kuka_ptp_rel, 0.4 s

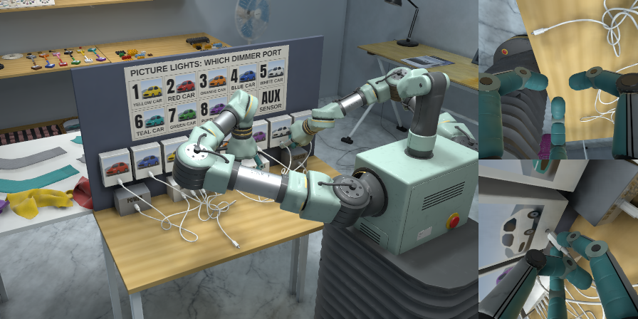R joints 108 21 -119 102 -149 67 89, 657 -68 131, 73 8 -68, -68 16 -72, 19, tips 0 29 102, 7 3 147, -16 7 151. L joints 114 58 -94 119 -114 122 34, 401 287 199, 0 1 -100, 97 26 0, 28, tips 0 22 132, 19 -11 132, -18 -11 132. Torso joints 279. Base. Camera -650 927 924, 76 -46 -47, -51 -86 0

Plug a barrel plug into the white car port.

R: PTP_REL {A1 -0.27, A2 -0.14, A3 0.19, A4 -1.38, A5 0.76, A6 -0.78, A7 -0.88}
R: GRIP(4.5)
L: PTP_REL {A1 -0.03, A2 -0.05, A3 -0.03, A4 -0.10, A5 -0.02, A6 -0.02, A7 -0.05}
L: GRIP(28.4)
